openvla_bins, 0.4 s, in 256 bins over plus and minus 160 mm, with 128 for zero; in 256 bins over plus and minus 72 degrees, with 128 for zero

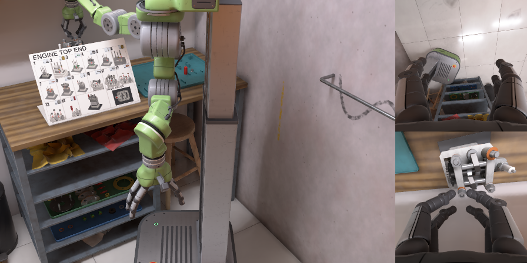R -589 -467 2084, -10 74 66, -89 23 -40, 19, tips 18 -17 147, 18 18 147, -18 17 146, -18 -18 146. L -122 209 1254, -3 84 54, -92 20 -35, 126, tips 18 74 147, 18 -74 147, -18 -74 147, -18 74 147. Base. Camera 1782, 2 -84 -54

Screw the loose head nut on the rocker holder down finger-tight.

122 133 121 130 61 85 38 128 128 128 128 128 128 128 128 128 128 128 128 128 128 128 128 128 128 255 128 128 128 128 128 128 128 128 128 128 128 128 128 128 128
